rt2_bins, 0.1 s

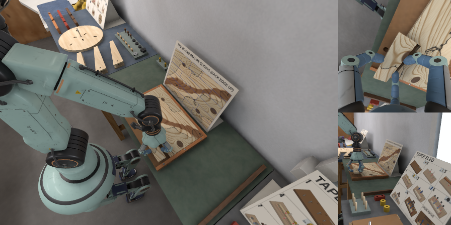R 264 -111 41, -2 -9 -100, 99 13 -3, 42, tips 0 -32 133, 23 15 132, -23 15 132. Base. Camera 208 -352 693, 23 49 -84, 90 -44 0

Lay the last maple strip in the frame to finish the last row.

0 128 127 126 128 128 128 205 128 128 128 128 128 128 128 128 128 128 128 128
